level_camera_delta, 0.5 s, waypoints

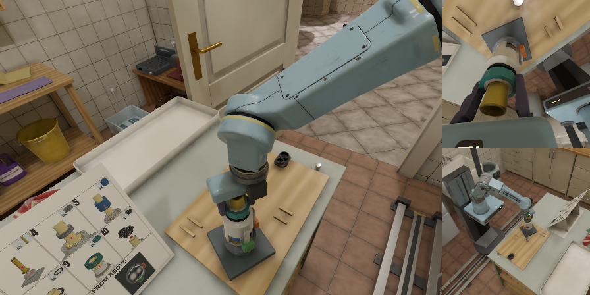R 20 409 278, -1 100 -1, 94 1 35, 54. Camera 603, -6 68 73, 100 9 0

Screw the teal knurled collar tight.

R502502491500538499491
